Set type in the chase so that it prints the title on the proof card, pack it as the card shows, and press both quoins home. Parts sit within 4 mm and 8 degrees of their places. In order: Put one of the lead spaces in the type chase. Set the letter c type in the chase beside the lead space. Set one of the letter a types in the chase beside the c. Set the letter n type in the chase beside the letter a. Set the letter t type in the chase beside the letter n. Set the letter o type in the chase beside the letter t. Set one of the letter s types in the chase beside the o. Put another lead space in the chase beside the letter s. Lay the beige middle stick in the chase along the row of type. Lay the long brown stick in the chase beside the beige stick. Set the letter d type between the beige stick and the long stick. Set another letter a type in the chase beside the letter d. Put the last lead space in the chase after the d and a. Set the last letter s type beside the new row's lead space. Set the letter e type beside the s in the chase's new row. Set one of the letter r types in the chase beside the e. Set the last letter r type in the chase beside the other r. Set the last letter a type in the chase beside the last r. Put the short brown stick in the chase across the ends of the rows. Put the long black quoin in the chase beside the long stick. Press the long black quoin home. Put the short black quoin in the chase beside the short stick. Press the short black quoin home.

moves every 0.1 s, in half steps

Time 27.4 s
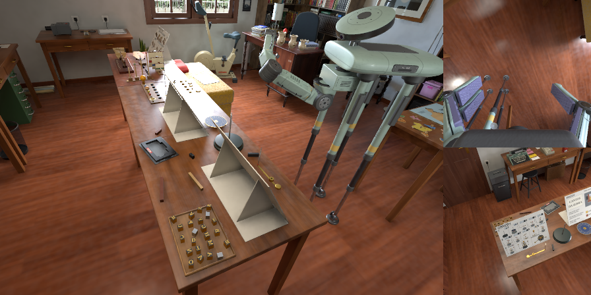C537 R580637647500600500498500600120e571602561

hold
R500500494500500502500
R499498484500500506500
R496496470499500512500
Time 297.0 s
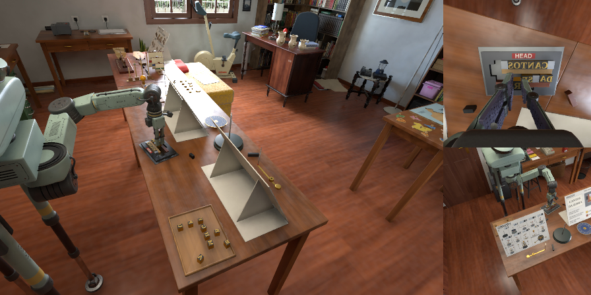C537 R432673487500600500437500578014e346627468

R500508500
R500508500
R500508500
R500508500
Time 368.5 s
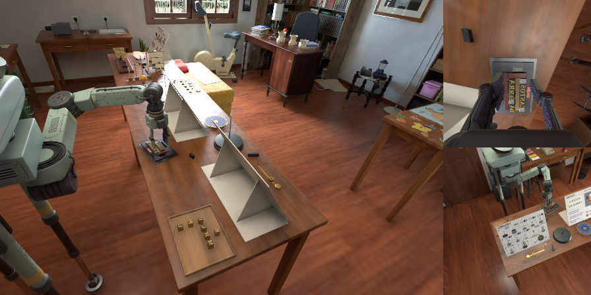C537 R437665476500600500424500435046e348619467

R511454487500474500500
R515460483500466500500
R517466481500462500500
R517466479500462500500
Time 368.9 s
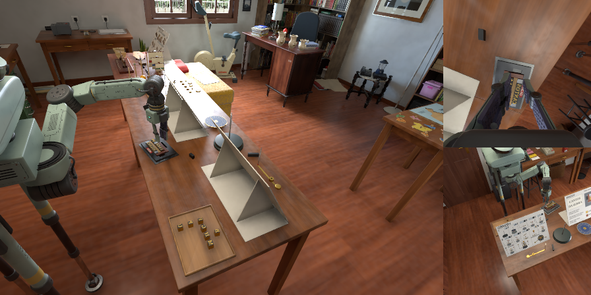C537 R440656472500600500441500419022e351612466

R517464479500462500500e515462489
R517464481498464500500
R515466481498464500500
R515466481500464500500e518482497
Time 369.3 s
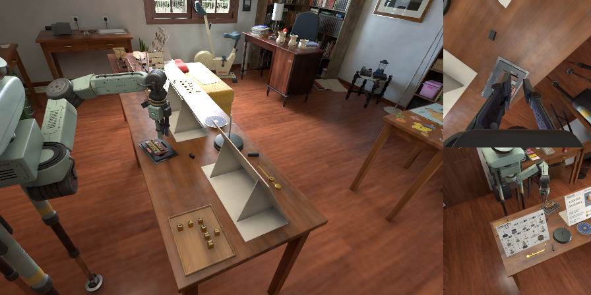C537 R443648468500600500465500406022e355605464

R515468481500466500500e520494503
R515470481500466500500
R511474485498470500500e518498503
R511474485500474500500e521508509
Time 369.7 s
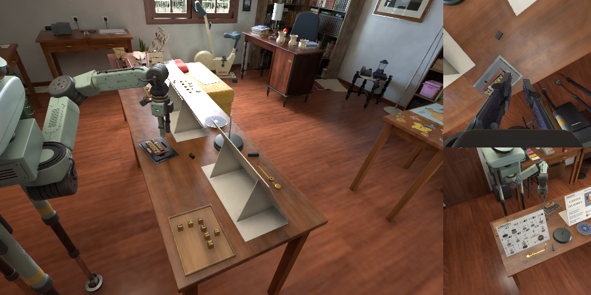C537 R446641464500600500489500401022e359603464

R509480489500478500500
R509482489500480500500
R507486492500484500500
R506488494500488500500
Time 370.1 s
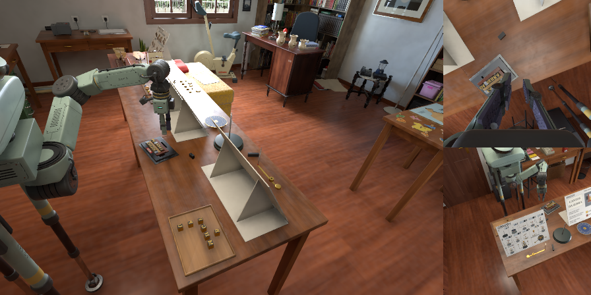C537 R448638462500600500504500400022e361602464

R504492496500492500500
R502494496500494500500
hold
hold
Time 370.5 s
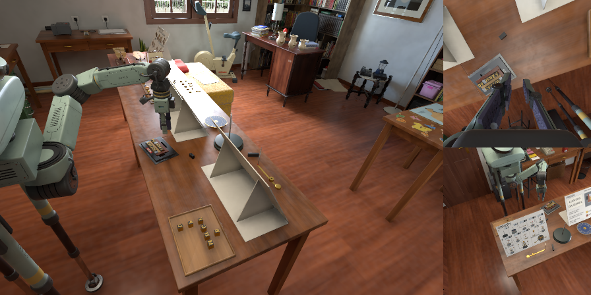C537 R449636461500600500508500400022e362601464

hold
R500496500
R500482500e500482500
R500464500e500464500
R500452500e500452500
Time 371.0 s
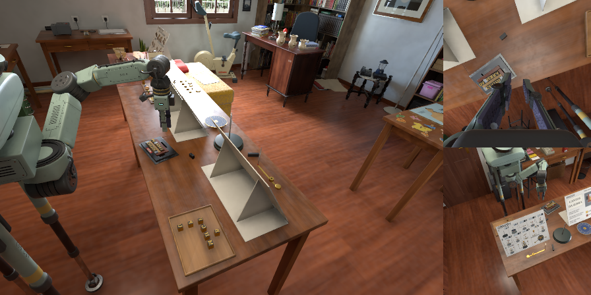C537 R449632461500600500508500400022e362597464

R500450500e502452500
R500452500e502454500
R500460500e500458500
R500476500e498470500
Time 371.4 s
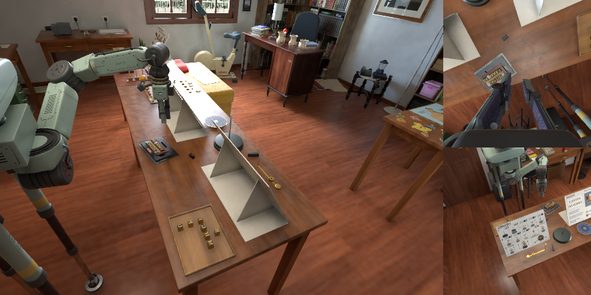C537 R449622461500600500508500400022e362587463

hold
hold
hold
hold
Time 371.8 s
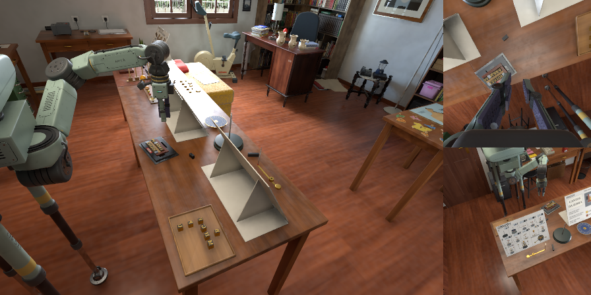C537 R449621461500600500508500400022e362586464

R500500500
B504501500
B514504500
B529508500
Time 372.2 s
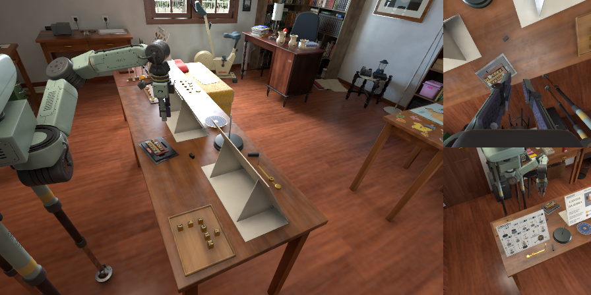C537 R450621462501600500508500400022e364586465

B543512500
B553514500
B556515500
B553514500
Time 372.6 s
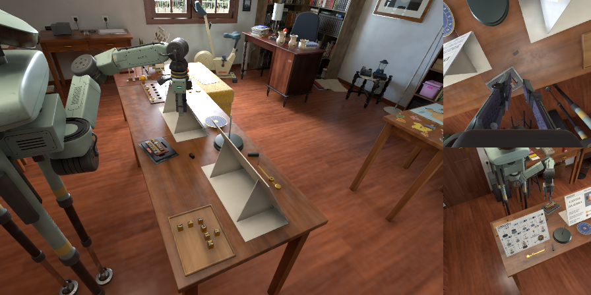C537 R467621477500600500508500400022e380586479

B545512500
B534509500
B518504500
hold
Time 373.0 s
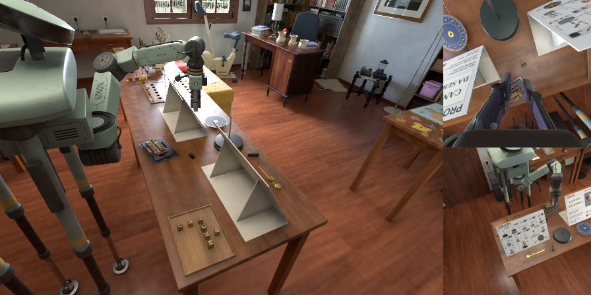C537 R479622487500600500508500400022e392586489

hold
hold
hold
hold
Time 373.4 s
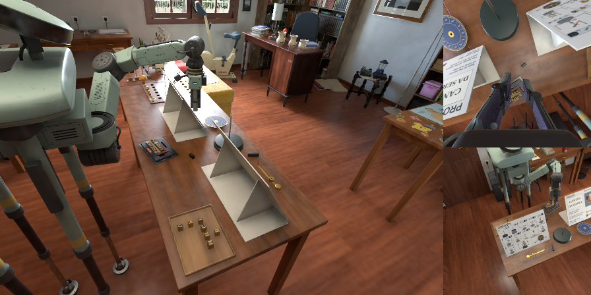C537 R478621486500600500508500400022e392586488

hold
hold
R506500500
R516500499
R526502500
